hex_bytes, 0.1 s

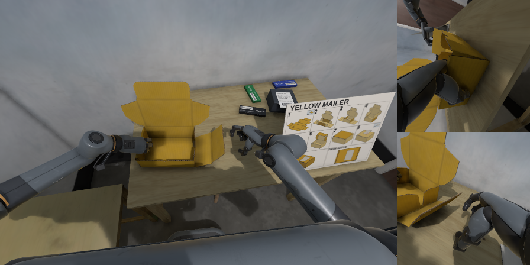R 158 582 364, -41 91 9, -26 -21 94, 37, tips 17 10 114, 27 82 115, 6 44 75, -13 41 66. L -243 634 378, 4 82 57, -100 0 7, 3, tips 17 -35 123, 24 -54 124, 6 -54 124, -13 -53 120. Base. Head -6 54. Camera 664, 0 81 58, 100 0 0

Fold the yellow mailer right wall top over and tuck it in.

81B7FB84D7BC80F8E09E5800800800800800800800800800800800800800800800800800800FFF800800800800800800800800800800800800800800800800800
